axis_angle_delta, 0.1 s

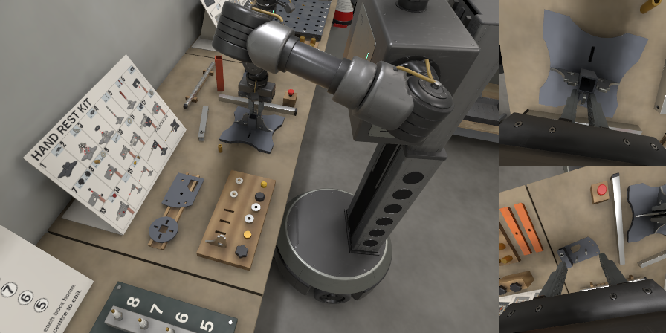R 389 -300 190, 0 0 -100, 19 98 1, 60. L 398 -68 53, 0 0 -100, 97 -24 0, 19. Base. Camera 350 769 771, 5 -64 -77, -100 -9 1

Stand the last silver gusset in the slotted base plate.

right position: 0.0 0.0 0.0
left position: 0.1 0.0 2.8
